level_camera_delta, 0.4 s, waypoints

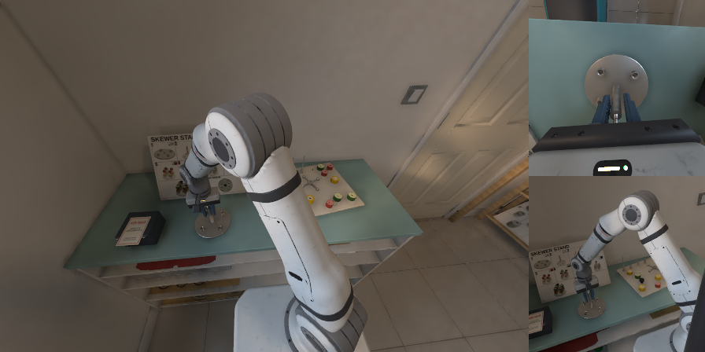R -222 599 415, 0 100 0, -97 0 -23, 24. Base. Camera 671, 0 69 73, 100 0 0

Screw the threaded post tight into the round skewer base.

R500500499500474500476 B500500500
